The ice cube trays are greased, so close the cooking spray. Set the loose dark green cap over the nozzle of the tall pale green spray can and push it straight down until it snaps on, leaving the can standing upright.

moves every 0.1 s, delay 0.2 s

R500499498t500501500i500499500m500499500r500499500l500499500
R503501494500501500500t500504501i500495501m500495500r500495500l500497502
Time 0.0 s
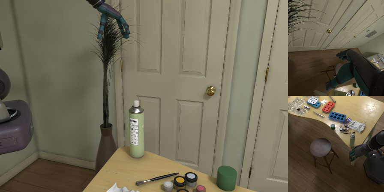C518 R464512504500600500589500546096t515488623i521606624m504606625r487607622l472604602e390454415

R508503488500503500500t500505501i500493501
R515508478500507500500t500506501m500495500r500495500
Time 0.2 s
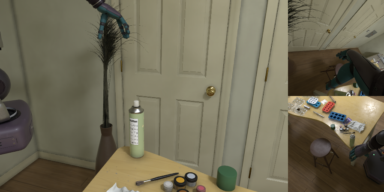C518 R465512503500600500589500546096t515490623i521603625m504604625r488605622l472603603e390454415

R521512470500510500500t500506501m500499500r500496500l500497502
R528517463500513500500t500515502i500494501m500497500
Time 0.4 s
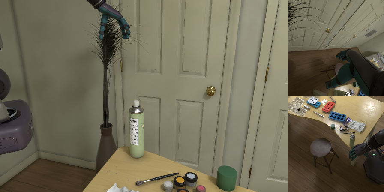C518 R467514500500600500590500543091t515494624i521598625m504601625r488601622l472602604e390454415

R535520457500515500500t500504501i500497500m500498500
R539523453500516500500t500496499i500501500m500498500
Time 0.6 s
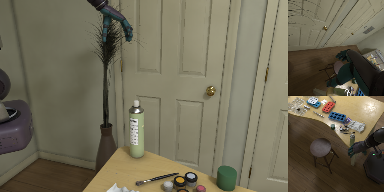C518 R470516496500600500593500538088t515497625i521598625m504600625r488599622l472600605e390454415

R541523451500517500500
R540523450500517500500
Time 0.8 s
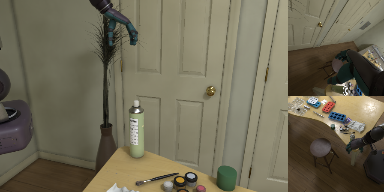C518 R476519489500600500596500529080t515502626i521594626m504599625r488598622l472599605e390454414

R539524449500517499500
R537523449500517499500
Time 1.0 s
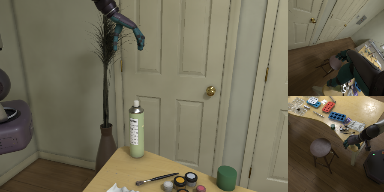C518 R484524481499600500598501519087t515496624i521598626m504598625r488598622l472599605e391454415

R536523451500517499500
R536523452500517500500
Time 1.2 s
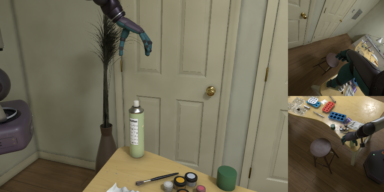C518 R491528472500600500600500509088t515495624i521598626m504598625r488598622l472599605e393455416

R537523451500517500500
R539523450500517500500
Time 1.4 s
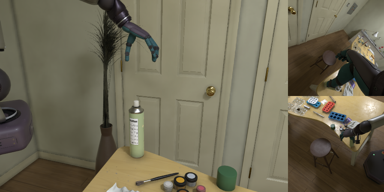C518 R497532464500600500600500499088t515495624i521598626m504598625r488598622l472599605e395455417

R540524450500517499500
R541524451500517499500
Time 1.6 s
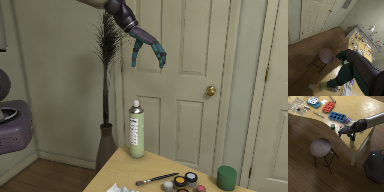C518 R504536456499600500599501488088t515495624i521598626m504598625r488598622l472599605e399456420

R541523452500517499500
R541522452500517500500
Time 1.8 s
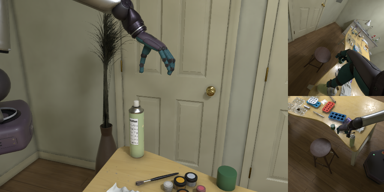C518 R513542445500600500597500476088t515495624i521598626m504598625r488598622l472599605e407458423

R541523451500517500500
R540522449500517500500
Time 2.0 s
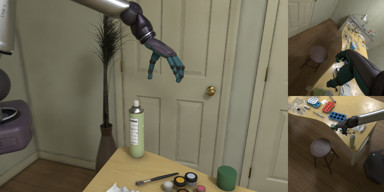C518 R519545439500600500595500468088t515495624i521598626m504598625r488598622l472599605e410459425

R540521448499517499500
R539520448499517499500
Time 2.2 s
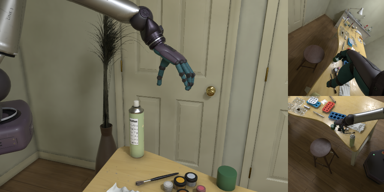C518 R526549431499600501591501459088t515495624i521598626m504598625r488598622l472599605e417462427

R538521450500517499500
R537523451500517499500
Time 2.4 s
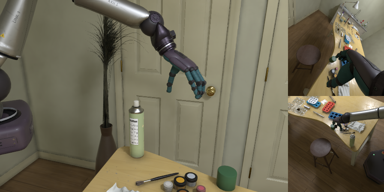C518 R533552422499600500586501449088t515495624i521598626m504598625r488598622l472599605e424466428

R536527452500517499500
R535532454500517499500
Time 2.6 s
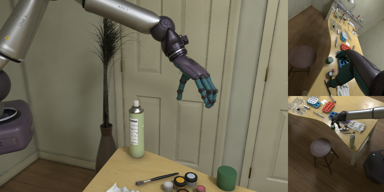C518 R540556413499600500581501441088t515495624i521598626m504598625r488598622l472599605e432470428

R535538456500517500500
R532544460500515500500
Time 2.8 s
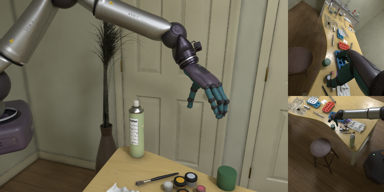C518 R547561405500600500574500433088t515495624i521598626m504598625r488598622l472599605e440476428

R528551465500511500500
R521551473500506499500
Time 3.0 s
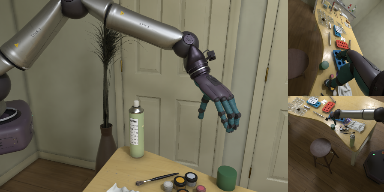C518 R553568397499600500567501425088t515495624i521598626m504598625r488598622l472599605e448484427

R513548482
R507538490499501499500
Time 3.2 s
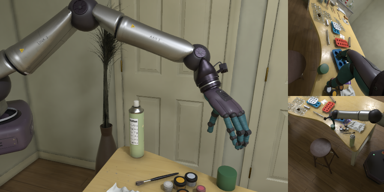C518 R558577391499600501562501421088t515495624i521598626m504598625r488598622l472599605e455492425

R503528496
R500516498
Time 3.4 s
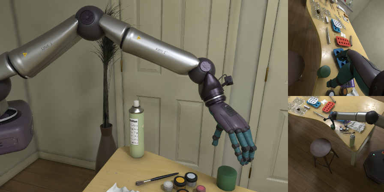C518 R561586388499600500561501421088t515495624i521598626m504598625r488598622l472599605e460499423

R499507499
hold
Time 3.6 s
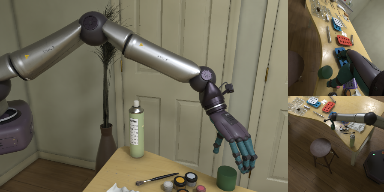C518 R561591388499600500560500420088t515495624i521598626m504598625r488598622l472599605e462504423

hold
hold
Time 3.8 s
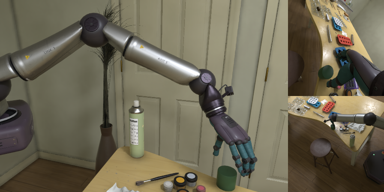C518 R561592387500600500560500420088t515495624i521598626m504598625r488598622l472599605e462504423

hold
hold
R498498500
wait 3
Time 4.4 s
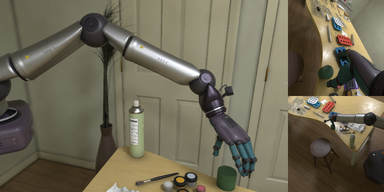C518 R561592388500600500560500420088t515495624i521598626m504598625r488598622l472599605e462504423

R499500501
R498504505
R498511510
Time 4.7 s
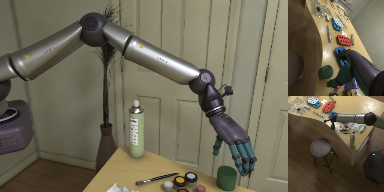C518 R561591388500600500560500420088t515495624i521598626m504598625r488598622l472599605e462504423

R497522510
R498530508
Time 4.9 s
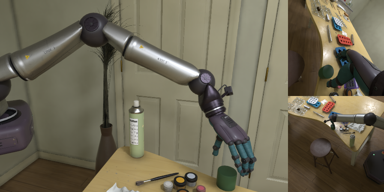C518 R561592388500600500560500420088t515495624i521598626m504598625r488598622l472599605e462504424

R499531503
R500526501t500505500i500496500m500496500r500496500l501498501
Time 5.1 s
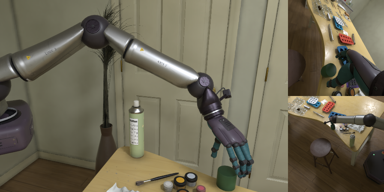C518 R561596390500600500560500420088t515495624i521598626m504598625r488598622l472599605e463505425

R499518500t500511502i500496501m500497500l501496502
R498511501t500503500i500497500m500497500l500498501
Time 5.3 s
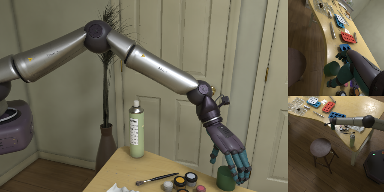C518 R561602391500600500560500420088t515495624i521598626m504598625r488598622l472599605e464509426

R498505501t500512500i500495500m500497500l500498501
Rt500497499i500500499m500499500
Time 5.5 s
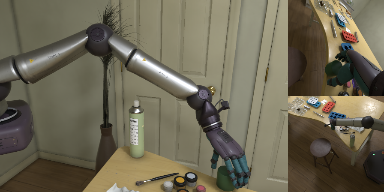C518 R561605391500600500560500420078t515502625i521594626m504595625r488595622l472596606e465511426

hold
Rt500502500i500497500m500495500r500495500l500496502
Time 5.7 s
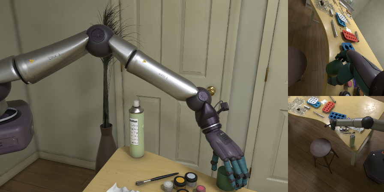C518 R561606391500600500560500420071t515506625i521591626m504594625r488595622l472596607e465512427

Rt500504500i500495500
Rm500495500r500495500l500496501
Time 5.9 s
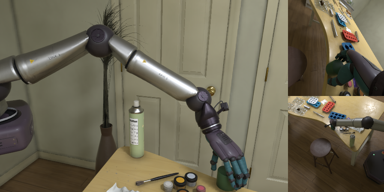C518 R561606391500600500560500420075t515502625i521592625m504593625r488593622l472594607e465512427

Rt500503500i500496500m500495500r500495500l500493501
Rt500503500i500495500m500495500r500495500l500493501
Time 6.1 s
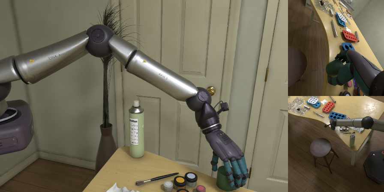C518 R561606391500600500560500420068t515506625i521589626m504589625r488590622l472592608e465512427

Rt500503500m500495500r500495500l500494500
Rt500503500i500495500m500495500r500495500l500495500
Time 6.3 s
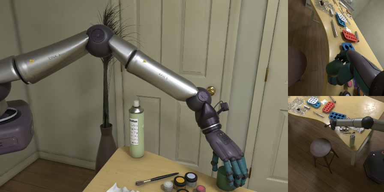C518 R561606391500600500560500420063t515508625i521586626m504585625r488586622l472586609e465512427

Rt500503500i500495500m500495500r500495500l500495500
Rt500503500i500495500m500495500r500495500l500495500
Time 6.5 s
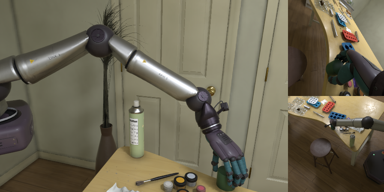C518 R561606391500600500560500420058t515510625i521583626m504583625r488583622l472582609e465512427

Rt500504500i500495500m500495500r500495500l500495500
Rt500504500i500495500m500495500r500495500l500495500
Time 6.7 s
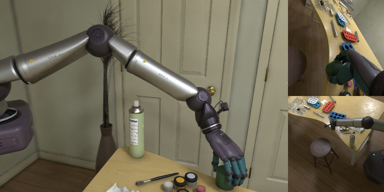C518 R561606391500600500560500420054t515511625i521580626m504580625r488581622l472580609e465512427

Rt500499500i500495500m499500500r500495500l500495500
Rt500508499m500498499r500495500l500498500
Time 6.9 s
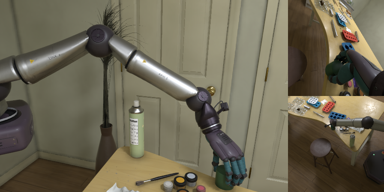C518 R561606391500600500560500420051t515512625i521577626m504578626r488577622l472576609e465512427

Rt501525496i500489498m500494499
Rt503540489i499482495m501490497
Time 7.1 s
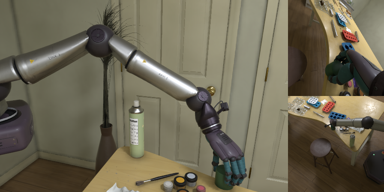C518 R561606391500600500560500420051t515511625i521576626m504577625r488574622l472573609e465512427

Rt504542487i499478494m500488497
Rt504542486i499475493m500484495r500498500l500498500
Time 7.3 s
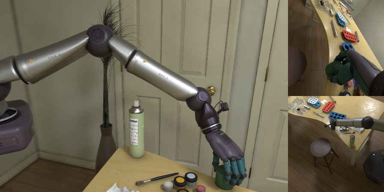C518 R561606391500600500560500420048t515514624i521576626m504578625r488572622l472573609e465512427

Ri499473493m501482495r500497500
Rr500494499
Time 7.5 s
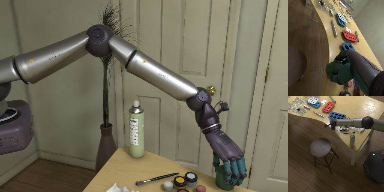C518 R561606391500600500560500420047t515516624i521577625m503579625r488572622l472573609e465512427

hold
hold
R499491500
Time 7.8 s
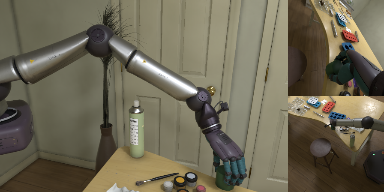C518 R561606391500600500560500420047t516516624i521577625m504578625r488570622l472572609e465512427

R499482499
R499470500
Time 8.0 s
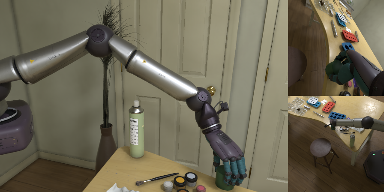C518 R561606391500600500560500420047t516516624i521576625m504578625r487570622l472572609e465512427

R497461500
R492451504
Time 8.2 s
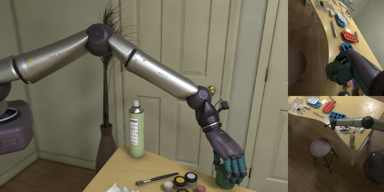C518 R561603391500600500560500420047t516516624i521576625m504578625r487569622l472572609e464509426

R485444508
R475442513e472454506
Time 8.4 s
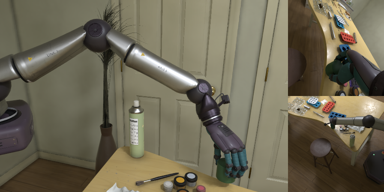C518 R561598391500600500560500420047t516516624i521576625m504578625r487569622l472572609e463507426

R467445518
R460452523
